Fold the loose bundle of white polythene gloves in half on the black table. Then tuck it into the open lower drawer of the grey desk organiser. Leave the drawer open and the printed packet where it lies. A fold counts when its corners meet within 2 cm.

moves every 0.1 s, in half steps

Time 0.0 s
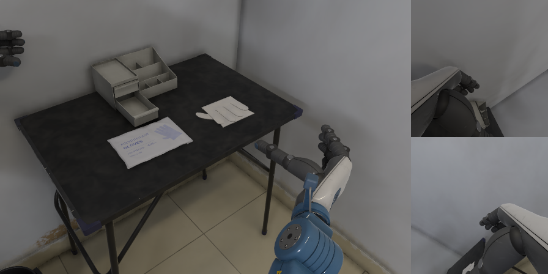C540 R551619397466506594594503534136t521485675i530648677m506649678r482650673l460647646e489631235 L377597458593510536537497407136t521515675i530352677m506351678r482350673l460353646e282605311

R500498497 L500498497
Li499500500m500502500
Li497500500m500527498r500515502l500503502
Li494500500m501563479r501559491l502531509
Li493500499m502576446r502583458l509576494
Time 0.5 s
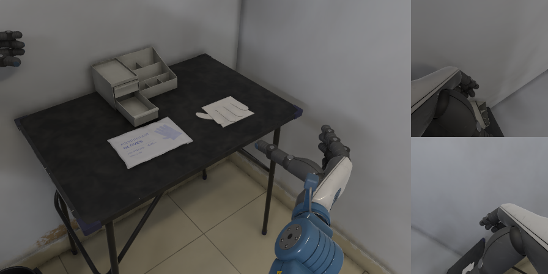C540 R551619397466506594594504534136t521485675i530648677m506649678r482650673l460647646e489631235 L377597458593510536537497407126t521516675i527352677m506385673r482375674l461363651e282605311

Lm503553440r503569425l510585454
Lm502521458r502530436l506553436
Lm501504485l501512453
Lm500502491r501500492l500498479
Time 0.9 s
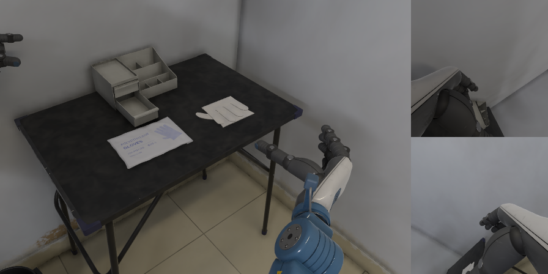C540 R551619397466506594594504534136t521485675i530648677m506649678r482650673l460647646e489631235 L377597458593510536537497407097t521516675i522357678m509438612r485443597l469446593e282605311

Lm500500494r501500497
Ri499500500m500497500 Lm500500495
Ri497500500m500473498r500485502l500497502 Ll501500498
Ri494500500m501438479r501441491l502469509
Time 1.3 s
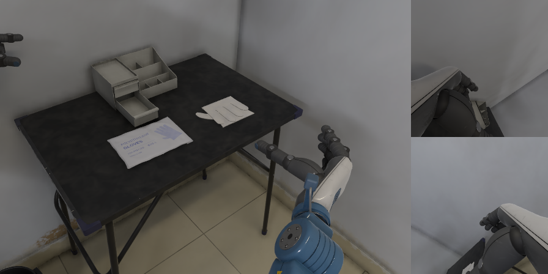C540 R551619397466506594594504534136t521485675i529648677m506640678r482646673l460646646e489631235 L377597458593510536537497407097t521516675i522357678m509438606r486443594l469445586e282605311

Ri493500499m502424446r502417458l509424494
Rm503447440r503431425l510415454
Rm502478458r502470436l506447436
Rm501496485l501488453
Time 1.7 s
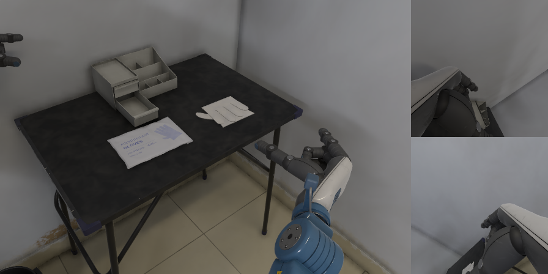C540 R551619397466506594594504534098t521484675i522643678m508563615r485556603l470553607e489631235 L377597458593510536537497407097t521516675i522357678m509438606r486443594l470445585e282605311

Rm500499491r501500492l500502479
Rr501500497
R498502499m500500495l501500497 L498502499
R498514499l501500498e502516501 L498514499e502518501
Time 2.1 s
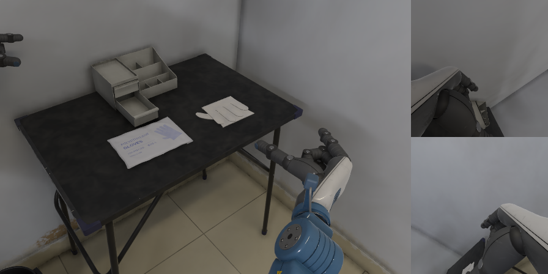C540 R551619397466506594594504534097t521484675i522643678m509562606r486557594l469555586e489631235 L377598458593510536537497407097t521516675i522357678m509438606r486443594l470445585e282605311

R498530499e502534501 L498530499e502536501
R500546497e503544500 L500548497e502548501
R500552497e505542497 L500552497e500546500
R500552497e505540497 L500550497e500544500
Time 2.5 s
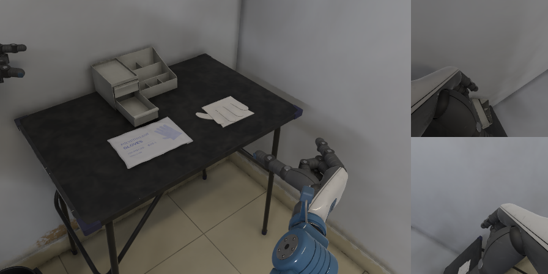C540 R551628397466506594594504534097t521484675i522643678m509562606r486557594l470555585e489639234 L377606458593510536537497407097t521516675i522357678m509438606r486443594l470445585e282612311

R498544499e503542500 L498544499e502544501
R498536499e502542501 L498538499e502544501
R498538499e500542503 L498538499e502546501
R498540499e502544501 L500540497e502546501
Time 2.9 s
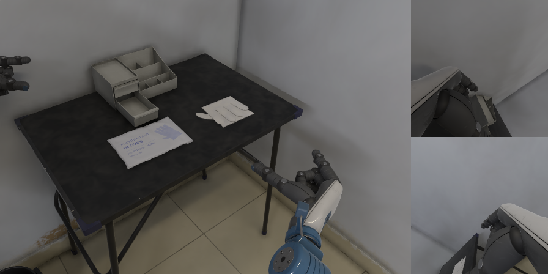C540 R551637397466506594594504534097t521484675i522643678m509562606r486557594l470555585e490647234 L377615459593510536537497407097t521516675i522357678m509438606r486443594l470445585e282621311

R498540499e500546503 L500540497e502546501
R500532497e496546505 L500532497e502548501
R500518497e495536506 L498518499e502536501
Le502518501
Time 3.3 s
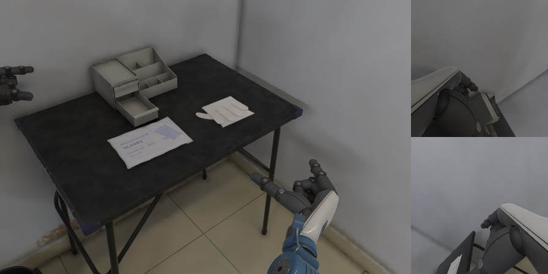C540 R551644397466506594594504534097t521484675i522643678m509562606r486557594l470555585e489656235 L377622459593510536537497407097t521516675i522357678m509438606r486443594l470445585e282630311

hold
hold
hold
hold
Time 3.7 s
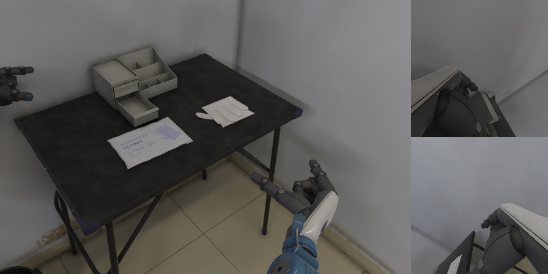C540 R551644397466506594594504534097t521484675i522643678m509562606r486557594l470555585e489656235 L377622459593510536537497407097t521516675i522357678m509438606r486443594l470445585e282630311

R500496503504498511500t500502501i499500500 L512498497503502502500t500498501i499500500
R502492507508498522500t500505501i500496500 L529500495505506507500t500495501i500504500
R504490511511496531500t500508501i500493500 L547500496507510511500t500492501i500507500
R503490512512496540500t500510501i500491500 L557500496510512513500t500490501i500509500
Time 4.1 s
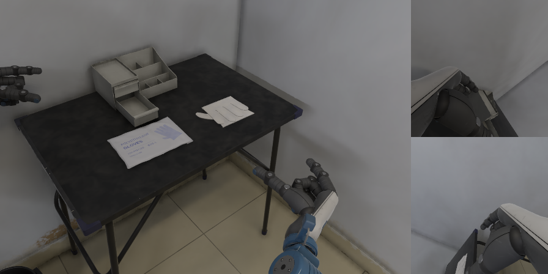C540 R552643398465497593592514535090t521488676i522638678m509562605r486557594l470555585e490656236 L383623458593513533533501406090t521512676i522362678m509438606r486443594l470445585e282632314

R506488515514496547500t500511501i500491500 L568498495513514516500t500489501i500509500
R505488517516494554500i500490500 L576500494514516518500i500510500
R510488520517492559500i500490500e492508539 L582500496514516518500i500510500
R512490520516492566500t500502498i500490500 L585500496514518518500t500498498i500504500
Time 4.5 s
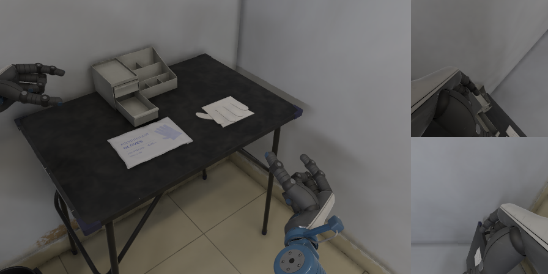C540 R553639402467470590577547544072t522500677i522624678m509562605r486557594l470555585e489657242 L400624457594522524521515403072t521500677i522376678m509438606r486443594l470445585e284637325

R514496524516492574500t500506499i500490500 L586500494514518518500t500494499i500504500
R517496524517490579500t500509500i500489500 L586500494515518520500t500491500i500502500
R516500528514488582500t500510500i500489500 L585502493515516520500t500499500i500501500
R517504526511488583500t500510500i500489500 L583502494512518520500t500493501i500509500m500500498r500500498l500500498
